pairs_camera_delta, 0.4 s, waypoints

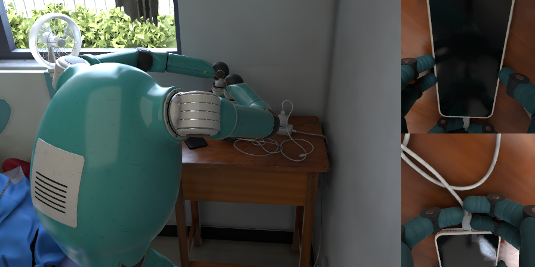R 127 23 1638, 3 87 49, -87 27 -41, 2, tips 0 -13 128, 12 4 129, -12 9 131. L 83 -33 1706, 5 87 49, 89 -26 37, 69, tips 0 43 145, 12 -43 146, -12 -43 146. Base. Camera 1585, -5 -87 -50

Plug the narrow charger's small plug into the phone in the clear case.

R: position x=-3 y=-2 z=+3 rotation rx=+0.0 ry=+2.9 rz=+1.6 grip=-2 thumb thumb_x=+0 thumb_y=+16 thumb_z=-10 index index_x=+0 index_y=-11 index_z=-7 middle middle_x=+0 middle_y=-16 middle_z=-9 | L: position x=+1 y=+4 z=+1 rotation rx=+0.1 ry=+0.1 rz=-0.2 grip=-15 thumb thumb_x=+0 thumb_y=-31 thumb_z=-7 index index_x=+0 index_y=+26 index_z=-4 middle middle_x=+0 middle_y=+28 middle_z=-4 | base forward=+0 left=+0 turn_left=+0.0
